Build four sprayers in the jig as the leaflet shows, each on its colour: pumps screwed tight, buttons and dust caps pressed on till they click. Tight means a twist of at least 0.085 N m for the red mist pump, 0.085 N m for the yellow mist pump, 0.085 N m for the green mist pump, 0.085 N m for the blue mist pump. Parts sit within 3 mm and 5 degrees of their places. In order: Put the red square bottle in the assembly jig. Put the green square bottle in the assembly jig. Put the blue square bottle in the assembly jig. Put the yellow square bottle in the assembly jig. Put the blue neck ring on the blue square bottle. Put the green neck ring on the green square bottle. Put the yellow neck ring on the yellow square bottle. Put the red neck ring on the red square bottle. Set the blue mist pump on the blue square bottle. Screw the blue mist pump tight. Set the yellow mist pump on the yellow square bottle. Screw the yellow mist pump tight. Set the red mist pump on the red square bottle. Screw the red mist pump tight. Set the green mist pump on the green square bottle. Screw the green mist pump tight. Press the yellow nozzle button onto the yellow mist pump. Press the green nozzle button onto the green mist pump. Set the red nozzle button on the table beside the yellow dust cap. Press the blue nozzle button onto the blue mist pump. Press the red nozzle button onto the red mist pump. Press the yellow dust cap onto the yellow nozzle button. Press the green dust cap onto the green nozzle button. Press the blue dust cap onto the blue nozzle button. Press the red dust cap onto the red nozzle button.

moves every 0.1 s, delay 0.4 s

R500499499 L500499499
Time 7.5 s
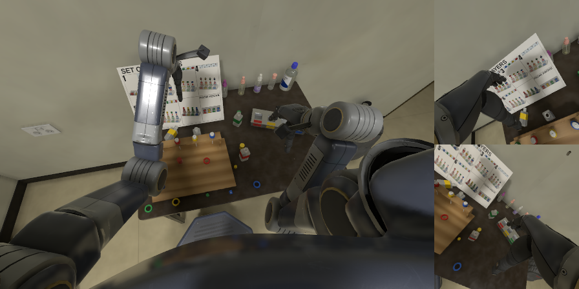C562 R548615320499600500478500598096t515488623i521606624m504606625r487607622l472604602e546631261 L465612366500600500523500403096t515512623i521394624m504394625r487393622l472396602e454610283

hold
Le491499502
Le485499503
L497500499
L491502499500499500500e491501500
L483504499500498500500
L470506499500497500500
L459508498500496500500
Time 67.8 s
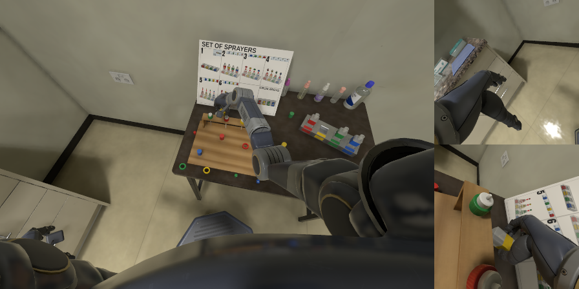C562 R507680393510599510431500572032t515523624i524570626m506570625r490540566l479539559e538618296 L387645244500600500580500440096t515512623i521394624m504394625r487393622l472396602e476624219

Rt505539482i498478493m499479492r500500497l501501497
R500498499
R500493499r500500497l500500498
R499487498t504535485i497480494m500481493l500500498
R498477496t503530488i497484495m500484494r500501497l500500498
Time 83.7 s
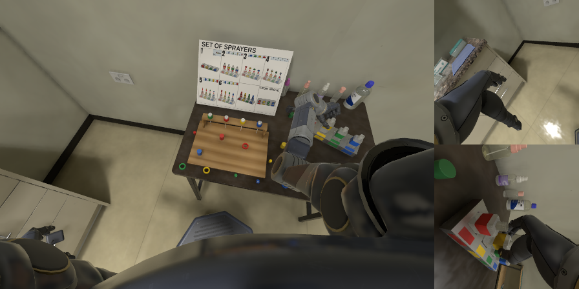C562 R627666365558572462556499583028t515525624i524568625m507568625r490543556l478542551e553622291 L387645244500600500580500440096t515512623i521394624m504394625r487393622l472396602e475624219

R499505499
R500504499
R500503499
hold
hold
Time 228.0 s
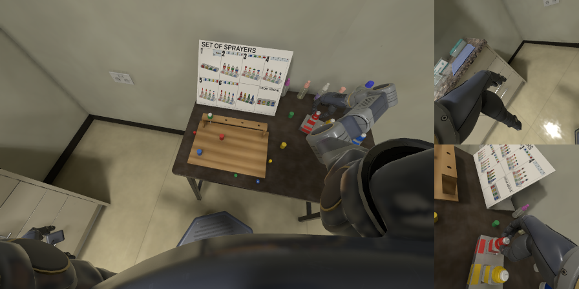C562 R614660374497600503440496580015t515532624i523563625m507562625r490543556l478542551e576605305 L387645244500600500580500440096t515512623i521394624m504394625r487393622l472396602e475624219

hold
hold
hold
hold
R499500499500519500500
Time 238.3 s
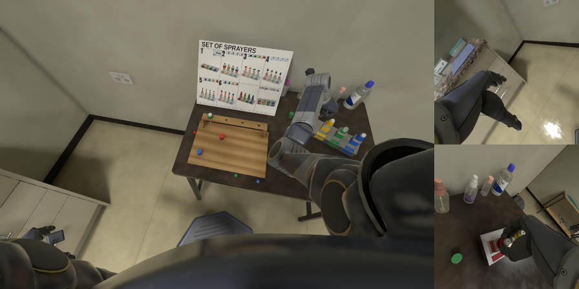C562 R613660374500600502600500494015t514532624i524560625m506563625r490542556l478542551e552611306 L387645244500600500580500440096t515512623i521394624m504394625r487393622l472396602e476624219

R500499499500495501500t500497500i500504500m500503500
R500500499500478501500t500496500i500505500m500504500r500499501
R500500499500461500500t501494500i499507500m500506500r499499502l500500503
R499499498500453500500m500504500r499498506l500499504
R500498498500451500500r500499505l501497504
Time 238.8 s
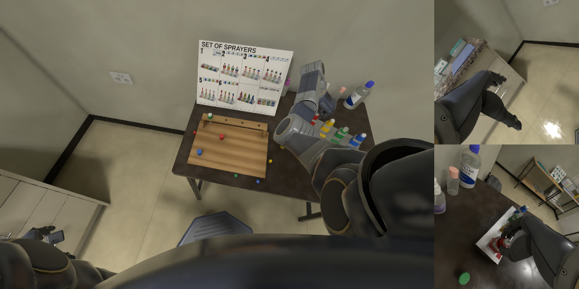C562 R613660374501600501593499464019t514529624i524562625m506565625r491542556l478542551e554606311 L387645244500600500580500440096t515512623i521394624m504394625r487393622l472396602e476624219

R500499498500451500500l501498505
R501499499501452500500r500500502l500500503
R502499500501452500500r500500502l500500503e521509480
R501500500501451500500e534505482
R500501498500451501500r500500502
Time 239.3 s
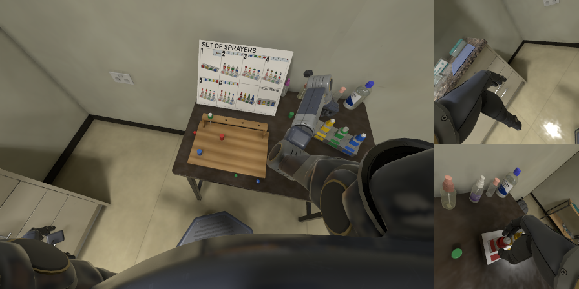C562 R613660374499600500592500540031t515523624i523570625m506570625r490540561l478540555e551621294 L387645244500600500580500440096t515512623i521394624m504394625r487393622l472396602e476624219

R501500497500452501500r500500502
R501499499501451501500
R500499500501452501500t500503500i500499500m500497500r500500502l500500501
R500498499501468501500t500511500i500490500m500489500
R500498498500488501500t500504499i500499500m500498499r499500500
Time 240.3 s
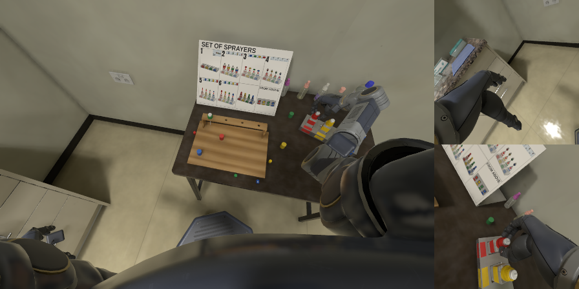C562 R613661374499600500467500594021t515529624i524565625m507565625r490540566l478539560e574615293 L387645244500600500580500440096t515512623i521394624m504394625r487393622l472396602e475624219

R499500499500538500500t501513497i499495498m499492498r500500498l501500498
R497499498500546500500t500504500i500498500m500495500r501500500l501500500
R498498498500547500500m500499500
R499499499500547499500t502509498i499495499m500495498r500501499l500500499
R499499500500547499500t503519494i499491497m499492496r500500497l500500497
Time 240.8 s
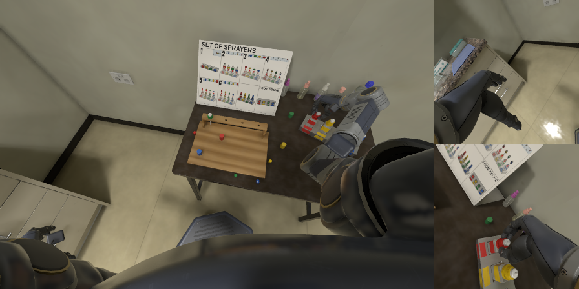C562 R613661374499600500486500599019t515529624i524561625m507564625r490540566l478539560e569619290 L387645244500600500580500440096t515512623i521394624m504394625r487393622l472396602e475624219

R499500500500548500500t503520493m499491496l501500497
R499500500500549500500t503521493i498490497m500489496r500500497l501501497
R499499500499550499500m500489496r500500497
R499499499499550499500t502519494l500500498e500479534
R499499499499549500500r500500497l500500498
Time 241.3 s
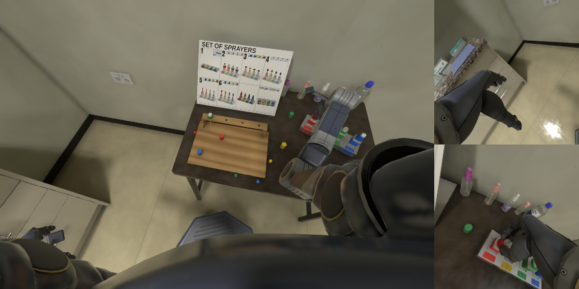C562 R613661374499600501569500572015t515531624i524559625m506563625r490540563l479539557e557623288 L387645245500600500580500440096t515512623i521394624m504394625r487393622l472396602e476624219

R500499499499547500500
R499499500499537500500t503520493r500501497l500501498
R499499499499518500500
R499499498499505500500
Rr499501499l500501498
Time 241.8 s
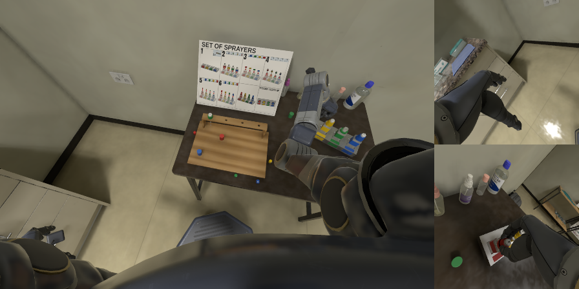C562 R613661374500600502599500487014t514531624i523559625m506563625r490540559l479540554e557611306 L387646245500600500580500440096t515512623i521394624m504394625r487393622l472396602e476624219

hold
hold
Rt502511497i499495498m500494498
R500499499500499501500t500501500i500499500m500499500r501500500l500500501
R499499499t500499500i500501500m500501500
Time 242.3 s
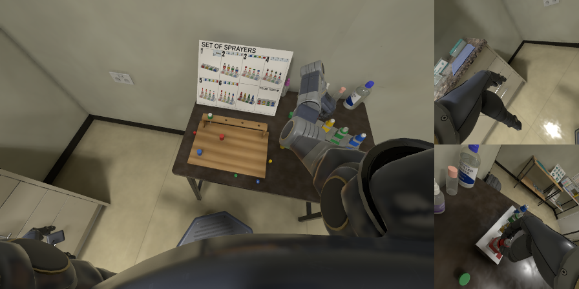C562 R613661374501600501593499462014t514531624i523559625m506563625r490541557l478541552e558606311 L387646244500600500580500440096t515512623i521394624m504394625r487393622l472396602e476624219

R499499499500496500500t500498500i500503500m500503500
R499500499500481500500t500497500i500504500m500504500
R500500499500465500500t500493500i500510500m500507500r500499502l500500501
R500499498501455500500t501494500i500509500r499500504
R500498498501451500500t501496500m500503500r499499503l501497504
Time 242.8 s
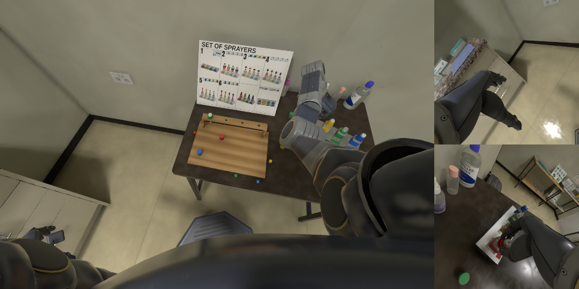C562 R613661374500600501593500464018t514529624i524560626m506564626r491542557l478542552e558607310 L387646244500600500580500440096t515512623i521394624m504394625r487393622l472396602e476624219

R500498498500451500500i500502500r500499506l501499503
R500499499500452500500r500499505l501497504
R501499500501453500500l501499503e515509479
R501499500501453500500r500500502e528505481
R501499498501452500500r500500502l500500502e532499488
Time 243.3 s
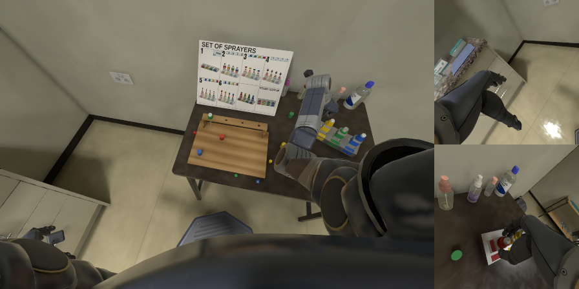C562 R613661374499600500593500537033t515523624i523570625m506571626r490541560l478540554e556621292 L387646244500600500580500440096t515512623i521394624m504394625r487393622l472396602e476624219

R501500498500452501500
R501500499500452501500
R501499499500451501500l500501501
R501498499501462501500t500508500i500491500m500491500
R502498499501482501500t500502500i500498500m500498500
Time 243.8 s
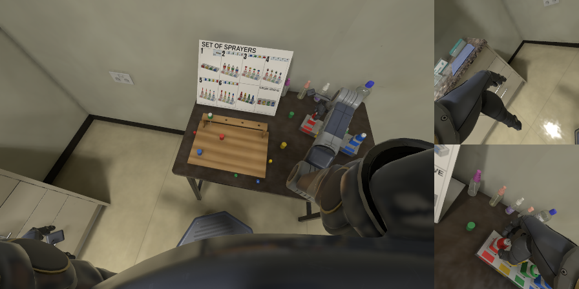C562 R613661374500600500528500596033t515523624i524570626m506571626r490540566l479538558e569622285 L387645245500600500580500440096t515512623i521394624m504394625r487393622l472396602e475624219

Rt501509498i500495499m500495498r500500498l500500499
R499498498t500504500i500494500m500494500r500501500l501500500
R499498498500502500500t500503500i500495500m500495500
R499499499t500496501i500498500r500500501l500500501
R499500499500509500500t500505499i500498499m500499499
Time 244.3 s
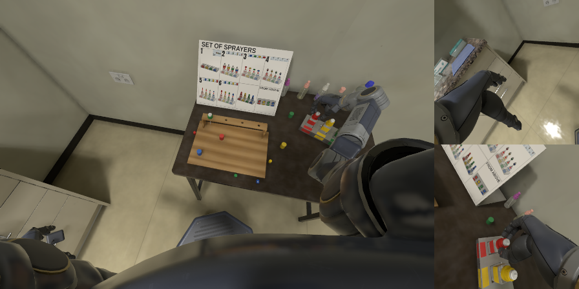C562 R613661374499600500466500594024t515527624i524566626m506566626r490540566l479539560e578615290 L387645244500600500580500440096t515512623i521394624m504394625r487393622l472396602e475624219

R499500499500524500500t501514496i499495498m500496498r500500497l500500498
R498499498500534500500t502522493i498490497m500493497
R498499498500537500500m500492496
R499500499500537500500t503519494i498489497m499490496r500500497l501500497
R499500499500537500500
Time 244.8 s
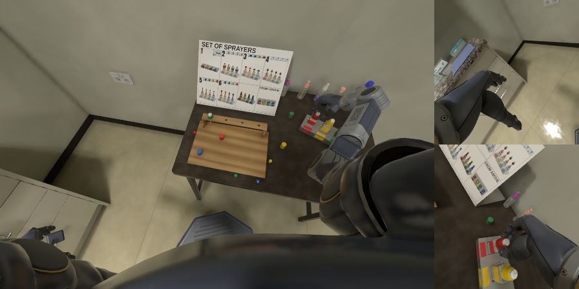C562 R613661374499600500478500597018t515529624i524562625m506562625r490540566l479539560e575618288 L387645244500600500580500440096t515512623i521394624m504394625r487393622l472396602e475624219

R499499499500528500500r500500497
R499499499500513500500r500500497l500500498
hold
Rt504520493r500500497l500500498
hold
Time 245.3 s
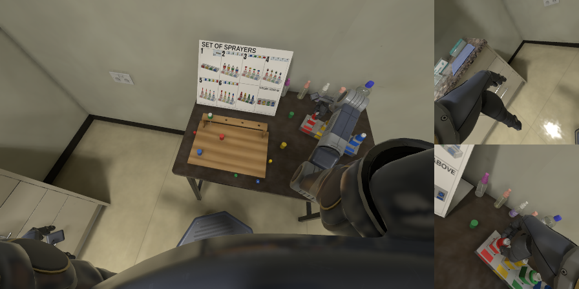C562 R613661374499600501544500590015t514531624i523561625m506562625r490540561l479539556e565624283 L387645245500600500580500440096t515512623i521394624m504394625r487393622l472396602e476624219

R499499499500504500500r499501498l500501498
R499499499500511500500
R499499499499515500500
R500499499499517500500r500501499l500501499
R500499499500517500500
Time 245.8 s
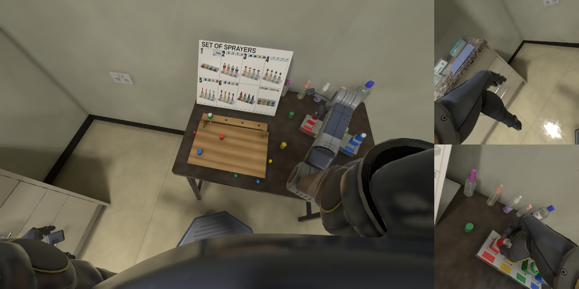C562 R613661374499600501551499586015t515531624i523561625m505561625r491540558l479539553e564624283 L387645244500600500580500440096t515512623i521394624m504394625r487393622l472396602e475624219

R499499499500517500500
R499499499500517500500r500502499l500501499
R499499499500517499500
R499499499499517500500
R499499499499516500500
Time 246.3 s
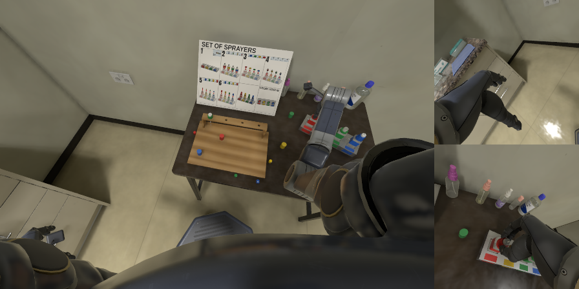C562 R613661374499600501574500568015t515531624i523561625m505561625r490542556l478541551e561623286 L387645244500600500580500440096t515512623i521394624m504394625r487393622l472396602e476624219

R499499499500516500500
R499499499500517500500
R500499499500517500500
R499500499500517500500
R499500499500514500500
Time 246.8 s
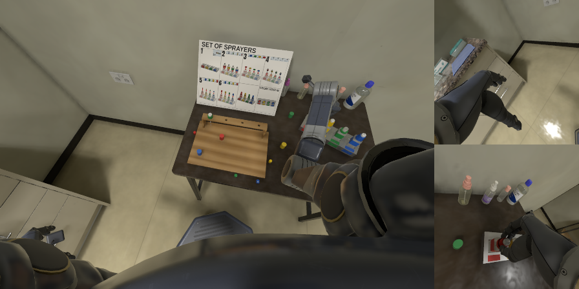C562 R613661374500600501591499541015t514531624i523560625m505562625r490543556l478542551e560621290 L387645244500600500580500440096t515512623i521394624m504394625r487393622l472396602e475624219

R499499499499510500500
R500499499499507501500t508519494
R500499498500506501500
R499499499500498499500t510519494
hold
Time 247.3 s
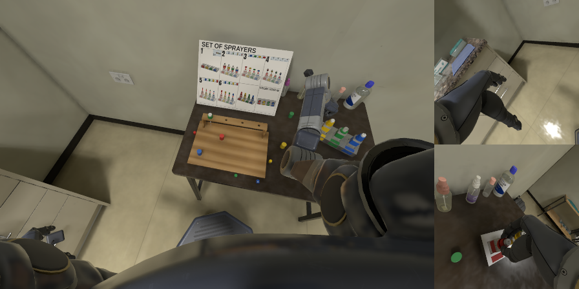C562 R613661374501600501599499513014t511532623i523559625m506563625r490543556l478542550e559618296 L387645244500600500580500440096t515512623i521394624m504394625r487393622l472396602e476624219

hold
hold
hold
Rt505511497i499495498m500493497
Rt500501500i500499500m500499500
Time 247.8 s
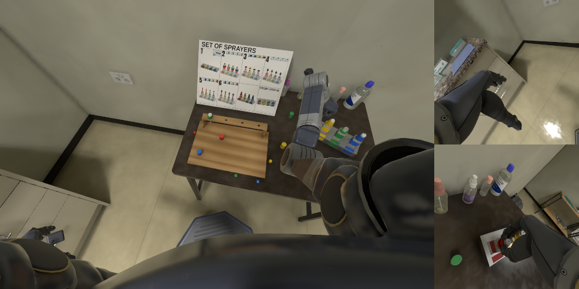C562 R613661374501600501599498511014t512532624i524559625m506563625r490543556l478542550e559618297 L387645244500600500580500440096t515512623i521394624m504394625r487393622l472396602e476624219

Rt500499500i500502500m500501500
Rt500498500i500503500m500503500
Rt501497500i500504500m500504500
Rt501493500i500510500m500507500r500499502l500499501
Rt502493500i500511500m500507500r500498504l500499503
Ri500508500m500504499r500496505l501498506
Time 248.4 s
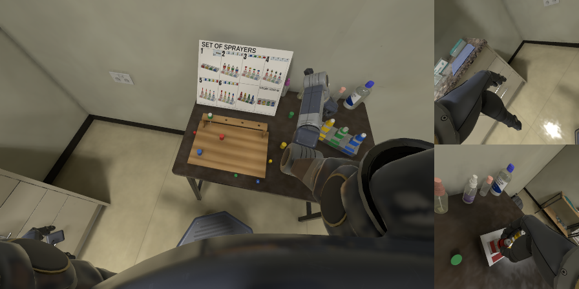C562 R613661374501600501599499511018t512530624i524560625m506565626r490543556l478542550e559618297 L387645244500600500580500440096t515512623i521394624m504394625r487393622l472396602e476624219

Rr500498506l501499504
Rm501500500r500500504
Rr500500502l501499503
Rr500500502
R500496499r500500502
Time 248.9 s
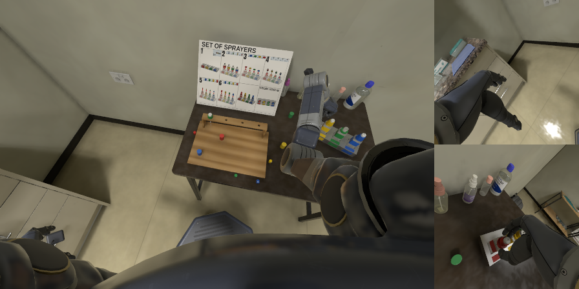C562 R613661374501600501599499511034t514522624i524572625m506572625r490540561l478540555e559618297 L387645244500600500580500440096t515512623i521394624m504394625r487393622l472396602e476624219

R500490499r500500502l500500502
R498482499t501500500r500500502
R496474499
R487472499500498500500
R471476500500494501500
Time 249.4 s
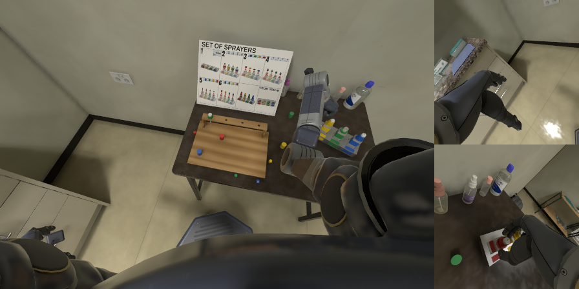C562 R613659374501600501599499511035t514522624i524572625m507572625r490540565l479539559e559617297 L387645244500600500580500440096t515512623i521394624m504394625r487393622l472396602e476624219

R458484499500490501500
R452490498500488500500
R449495497500487500500
R448497497499487500500
R448497498499487500500
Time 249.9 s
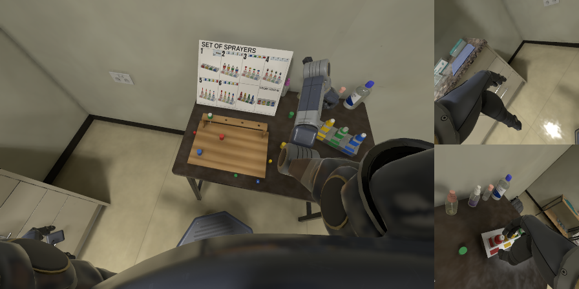C562 R601647374500600501598499519035t515522624i524572625m507572625r490540566l479539560e556619296 L387645244500600500580500440096t515512623i521394624m504394625r487393622l472396602e476624219

R448496499500488501500
R449496499500488501500
R449497499500487501500
R448497499500487501500
R448497499500487500500
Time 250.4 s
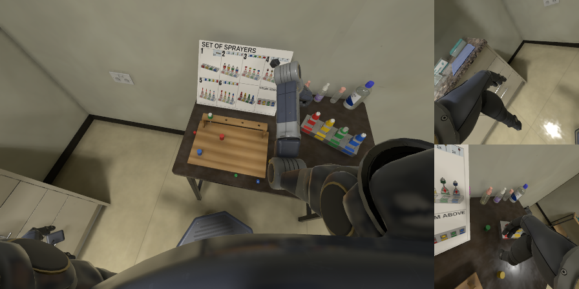C562 R573644373501600501590499543035t515522624i524572625m507572625r490540566l479539560e549623289 L387645244500600500580500440096t515512623i521394624m504394625r487393622l472396602e476624219

R448498498500487500500
R448498498500487501500
R448498498499488501500
R447498498499488501500
R447498498500487500500
